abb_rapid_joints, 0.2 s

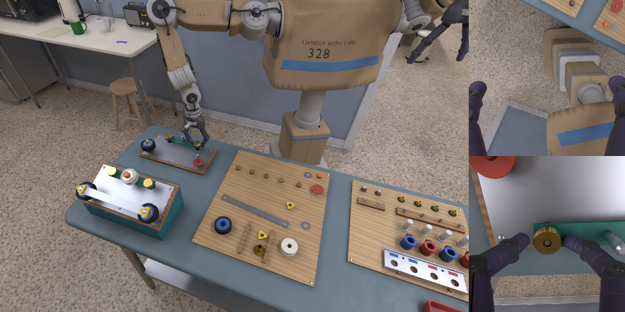R joints 47 102 -100 122 -39 -17 -138, 109 -514 933, 0 0 -100, -53 -85 0, 36, tips 0 -27 146, 0 26 147. L joints 151 26 -105 112 -83 55 -98, 282 200 1341, 0 0 -100, 0 -100 0, 126, tips 0 75 146, 0 -74 147. Torso joints 658. Base. Camera 915 -449 1653, -70 8 -71, 11 99 0
T_ROB_R: MoveAbsJ [46.8,102.5,-99.7,121.6,-39.1,-16.5,-137.8], vmax, fine, tool0;
T_ROB_R: g_MoveTo 36.4;
T_ROB_R: Set_thumb [0.0,-26.6,146.4];
T_ROB_R: Set_index [0.0,26.5,146.6];
T_ROB_L: MoveAbsJ [151.0,26.2,-104.8,112.2,-83.3,55.0,-98.0], vmax, fine, tool0;
T_ROB_L: g_MoveTo 126.1;
T_ROB_L: Set_thumb [0.0,74.6,146.0];
T_ROB_L: Set_index [0.0,-74.0,146.6];
Set_torso [658.2];
Set_base [0.0,0.0,0.0];

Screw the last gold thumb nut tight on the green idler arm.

T_ROB_R: MoveAbsJ [46.7,102.4,-99.8,121.5,-38.9,-16.5,-137.7], vmax, fine, tool0;
T_ROB_R: g_MoveTo 26.5;
T_ROB_R: Set_thumb [0.0,-20.6,146.4];
T_ROB_R: Set_index [0.0,21.4,146.6];
Set_base [-0.1,0.1,0.0];
